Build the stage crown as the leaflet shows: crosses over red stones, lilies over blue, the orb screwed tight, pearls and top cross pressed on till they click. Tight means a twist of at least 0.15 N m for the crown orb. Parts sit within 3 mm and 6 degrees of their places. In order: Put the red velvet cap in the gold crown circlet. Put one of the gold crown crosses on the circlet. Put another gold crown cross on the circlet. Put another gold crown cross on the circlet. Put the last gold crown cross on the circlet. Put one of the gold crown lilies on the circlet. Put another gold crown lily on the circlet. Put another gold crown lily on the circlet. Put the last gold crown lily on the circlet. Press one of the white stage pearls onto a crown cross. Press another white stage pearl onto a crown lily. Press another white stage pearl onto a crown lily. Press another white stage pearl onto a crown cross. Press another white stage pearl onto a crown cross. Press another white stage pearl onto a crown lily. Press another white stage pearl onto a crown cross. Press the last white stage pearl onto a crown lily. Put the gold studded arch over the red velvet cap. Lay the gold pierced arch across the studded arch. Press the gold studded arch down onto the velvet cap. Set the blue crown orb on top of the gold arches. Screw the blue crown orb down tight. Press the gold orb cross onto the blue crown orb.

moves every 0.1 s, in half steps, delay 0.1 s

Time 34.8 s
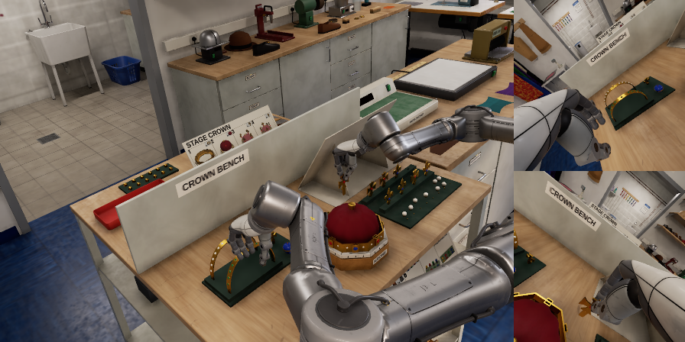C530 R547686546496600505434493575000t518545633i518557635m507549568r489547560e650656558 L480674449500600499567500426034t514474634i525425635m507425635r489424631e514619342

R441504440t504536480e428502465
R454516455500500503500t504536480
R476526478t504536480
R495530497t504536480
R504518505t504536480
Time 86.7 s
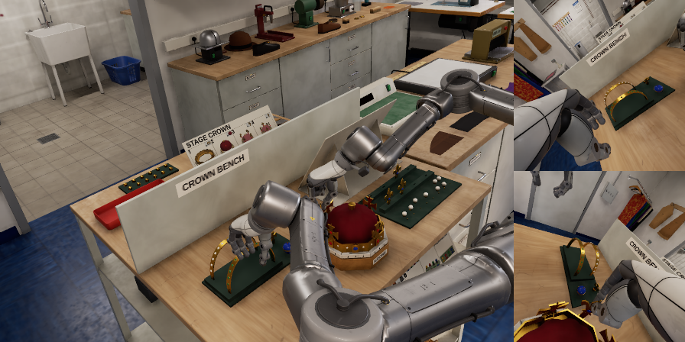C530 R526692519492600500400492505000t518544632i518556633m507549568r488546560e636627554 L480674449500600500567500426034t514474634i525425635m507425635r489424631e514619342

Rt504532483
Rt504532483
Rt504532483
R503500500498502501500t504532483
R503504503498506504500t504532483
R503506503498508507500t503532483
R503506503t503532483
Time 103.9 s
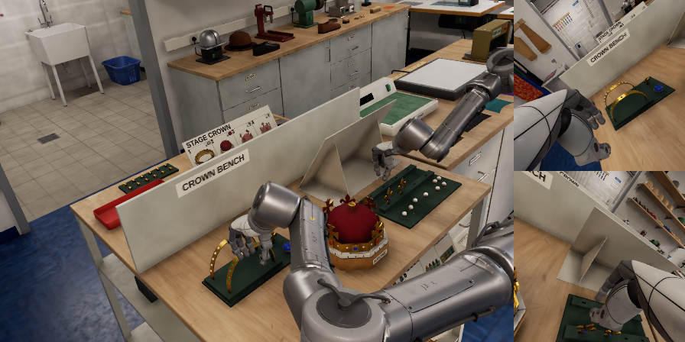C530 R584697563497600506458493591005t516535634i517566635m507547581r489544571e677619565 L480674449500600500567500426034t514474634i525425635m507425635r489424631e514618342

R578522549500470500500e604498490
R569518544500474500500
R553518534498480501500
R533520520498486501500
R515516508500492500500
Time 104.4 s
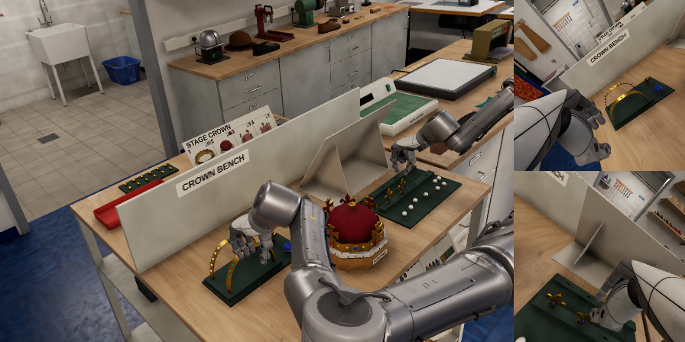C530 R603703575496600504436494577005t516535634i517566635m507547581r489544571e703620563 L480674449500600500567500426034t514474634i525425635m507425635r489424631e514618342

hold
R502500499
hold
hold
hold
hold
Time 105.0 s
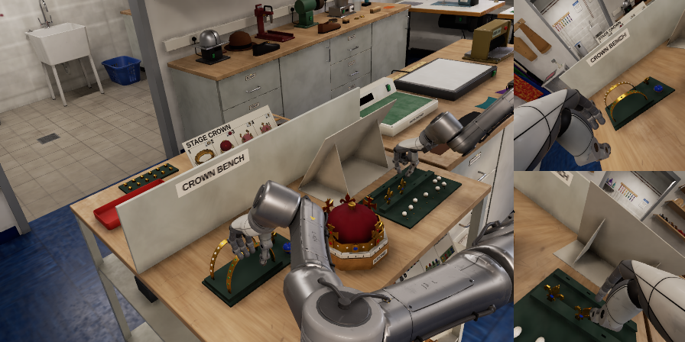C530 R604705576496600504433494574005t516535634i517566635m507547581r489544571e706621562 L480674449500600500567500426034t514474634i525425635m507425635r489424631e514618342

R500498500
hold
hold
hold
R502520499i500499500
R501542502t500505499i500494498m500500498r500500499
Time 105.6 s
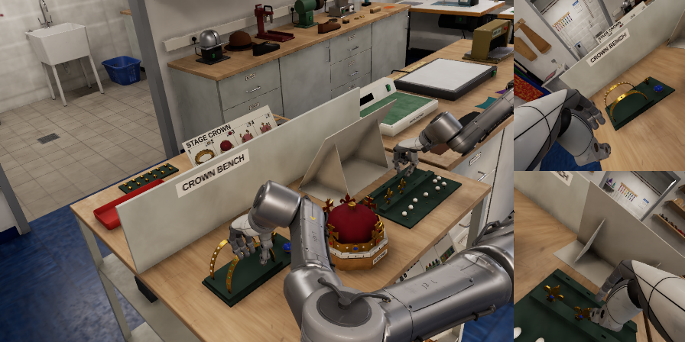C530 R604705577496600504433494574005t516535634i517566635m507547581r489544571e706621562 L480674449500600500567500426034t514474634i525425635m507425635r489424631e514618342

R501546502t500500501i500499500m500500499r500500501
R503536500t500503499i500497499r500499500
R502520499t500508497i501492497m500500498r500500498
Rt500499500i500502500m500500501r500500501
Ri499505502r500500501
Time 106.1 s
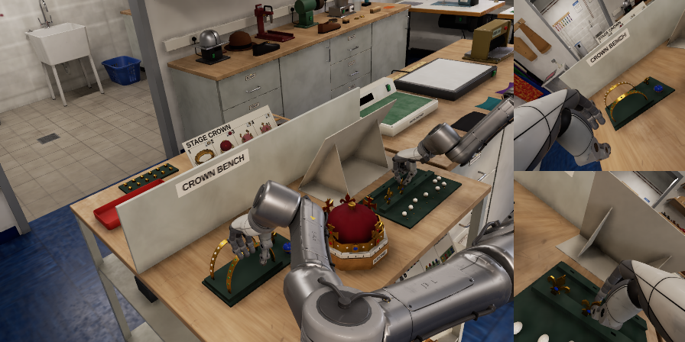C530 R604715577496600504433494574000t517541632i518559633m507547578r489544570e704627564 L480674450500600499567500426034t514474634i525425635m507425635r489424631e514618342

Rt500501500i500501500m500500501r500500501
Rt502517494i503483494m500500497r500500497
Rt500499501i500501501m499500500r500500501
Rt499497502i499505502m500500501r500500501
Rt501512496i502490496m500500499r500500499
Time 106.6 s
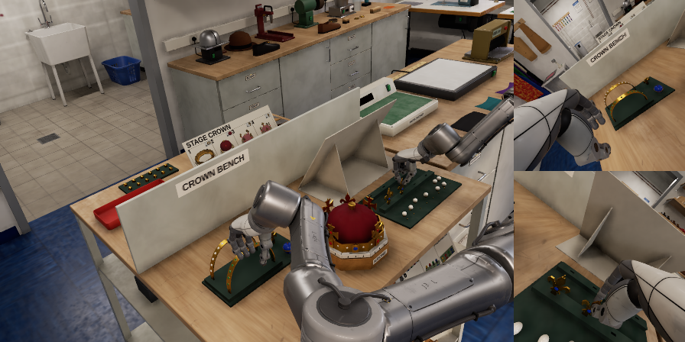C530 R604715577496600504433494574000t517541633i518560634m506547579r489543571e704627564 L480674449500600499567500426034t514474634i525425635m507425635r489424631e514618342

Rt504531486i506471485m500500496r500500497
Rt505536480i507467480r500500497
Rt504534481m500500497r500500497
Rt504533481m500500497r500500497
Rt504533482m500500497r500500497
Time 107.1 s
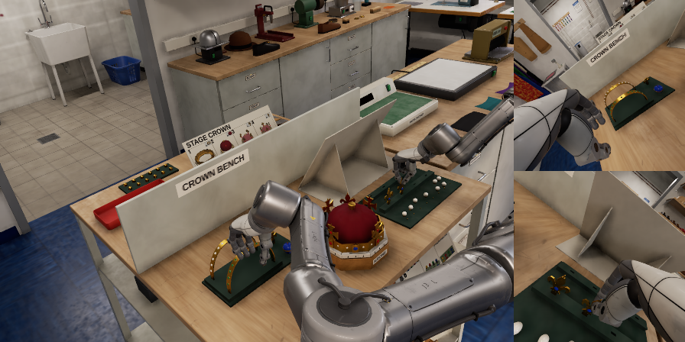C530 R604715577496600504433494574000t518545632i518557633m507547575r489544567e704627564 L480674449500600500567500426034t514474634i525425635m507425635r489424631e514618342

Rt504533482m500500497r500501497
Rt504533482m500500497r500501497
Rt504533482m500500497r500501497
R502494499t504533482m500500497e493492501
R503476497t504533482m500501497r500501498e499480498
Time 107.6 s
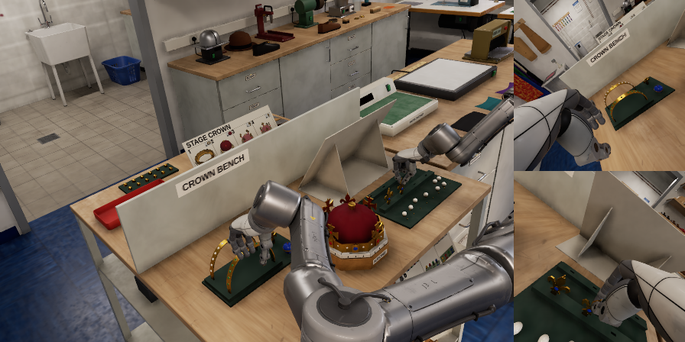C530 R604715577496600504433494574000t518545632i518557633m507548570r489545562e704627564 L480674449500600500567500426034t514474634i525425635m507425635r489424631e514618342

R503452497500502500500t504533482e505468496
R500430497500504500500t504533482r500502499e505458493
R496416493500504500500t503533482e503450492
R487410479500508500500t503533482
R476410463500510500500t503533482
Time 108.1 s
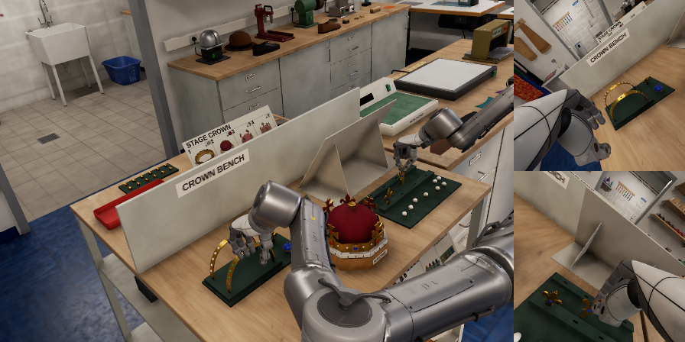C530 R603698576496600504436494576000t518545632i518557633m507549568r489547560e705618562 L480674449500600499567500426034t514474634i525425635m507425635r489424631e514619342

R463426445499516498500t503533482
R451444431500522497500t503532482
R442462420502522499500t503532482e398474511
R440474414502520499500t503533482e387478507
R442480413502520499500t503533482e378484499
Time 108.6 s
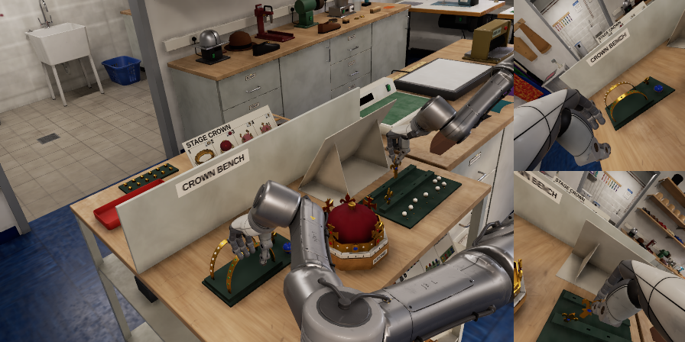C530 R591683559497600505450494586000t518545632i518557633m507549568r489547560e691609563 L480674450500600499567500426034t514474634i525425635m507425635r489424631e514619342

R443482412500520500500t503532482e376486490
R441484413500520500500t503532482e374484482
R441484413500520500500t503532482e373484472
R441482413500520500500t503532482e375484462
R443482415502520499500t503532482e383484455
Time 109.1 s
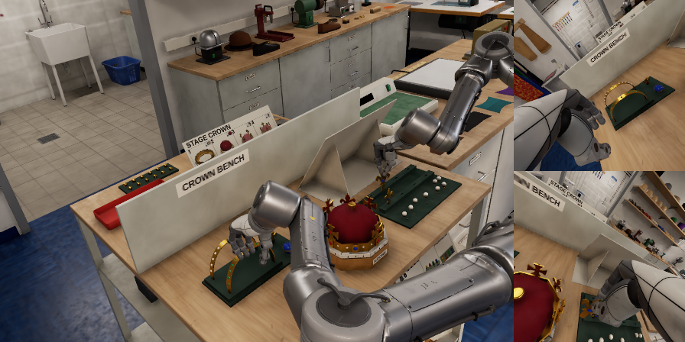C530 R575678535497600506467494594000t518545632i518557633m507549568r489547560e658604559 L480674449500600499567500426034t514474634i525425635m507425635r489424631e514618342

R444482416502520499500t503532482e385488446
R444482416500520500500t503532482e393490439
R444480416500520500500t503532482i507468480e399472426
R444482416500520500500t503532482e405462413
R444484416500520500500t503532482e412458404
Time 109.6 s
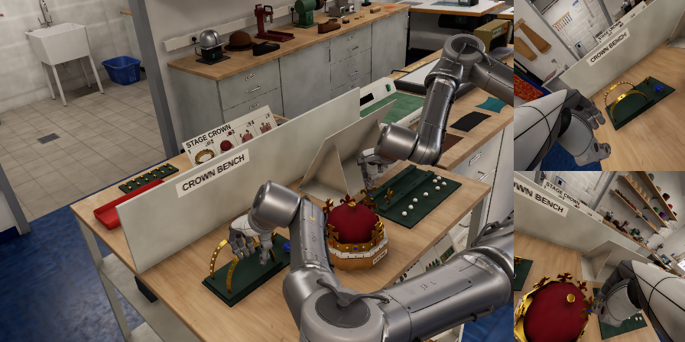C530 R559674512499600507486493599000t518545632i518557633m507549568r489547560e628599542 L480674449500600499567500426034t514474634i525425635m507425635r489424631e514619342

R445490418500518500500t503532482e420466400
R454520431501518502500t503532482e428502419
R467554449500516503500t503532482e436540444
R485572473498510501500t503532482
R498574494498506501500t503532482
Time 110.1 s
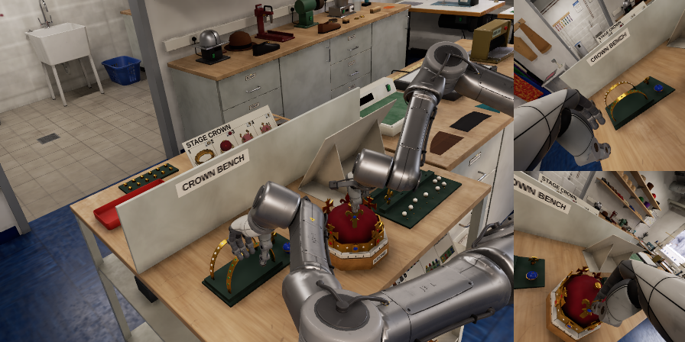C530 R546681493501600508503492600000t518545632i518557633m507549568r489547560e607596519 L480674449500600500567500426034t514474634i525425635m507425635r489424631e514619343

R505558503t503532482
R508538503501502502500t503532482
R507518499t503532482
Rt503532482
R503498500t503532482
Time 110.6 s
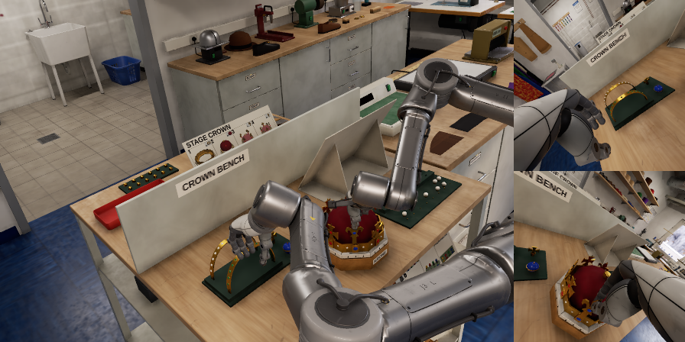C530 R547692494501600508506492600000t518545632i518557633m507549568r489547560e603605518 L480674449500600500567500426034t514474634i525425635m507425635r489424631e514618342

Rt502532482
Rt502532482
Rt502532482
Rt502532482
R506498500t502532482
Rt502532482
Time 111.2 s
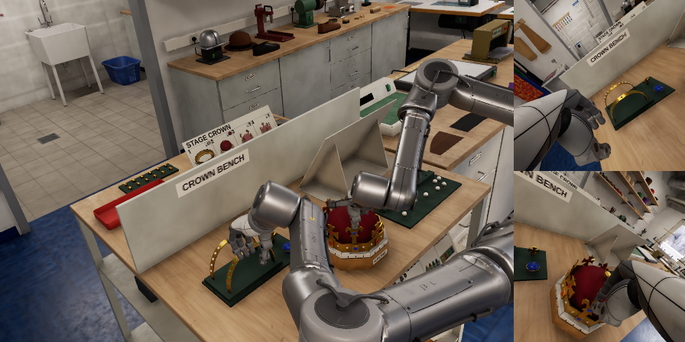C530 R547692494500600508506492600000t518545632i518557633m507549568r489547560e603605519 L480674449500600500567500426034t514474634i525425635m507425635r489424631e514619342

Rt502532482
Rt502532482
Rt502532482
R503500500503500500500t502532482
R506504500508500501500t502532483
R507506499511500501500t502532483
